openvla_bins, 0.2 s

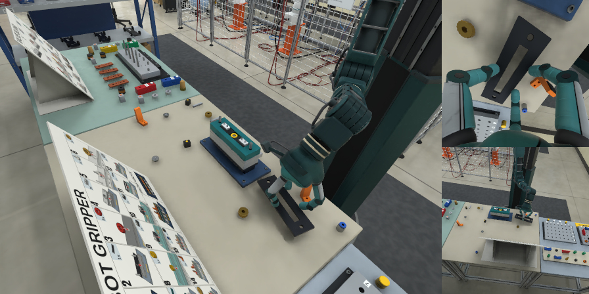R 172 127 612, -5 74 67, 92 -23 33, 57, tips 0 -41 150, 30 17 149, -31 18 149. Base. Camera 551, 4 -73 -68

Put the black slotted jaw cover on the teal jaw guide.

125 121 125 126 155 154 73 128 128 127 128 128 128 128 128 128 128 128 128
